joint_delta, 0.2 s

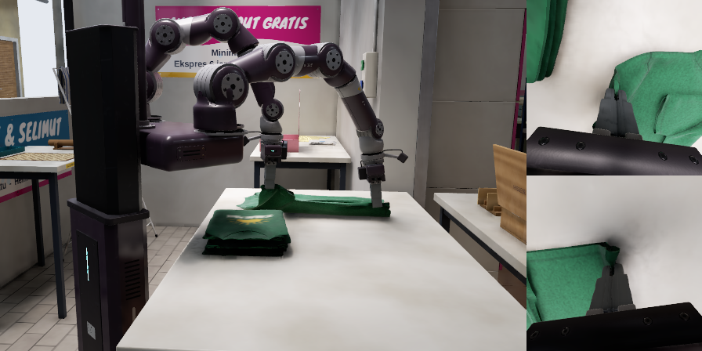R joints 8 68 6 69 -10 32 -134, 580 -283 50, 9 -10 -99, -72 -69 1, 4. L joints -43 31 36 90 0 25 10, 334 -69 106, -2 2 -100, 56 83 1, 4. Torso joints 772. Base. Camera -655 -1134 400, 66 73 -18, 74 -67 1

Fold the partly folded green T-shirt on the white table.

R493500497496495505510502 L525495490498496522448502 B500500500
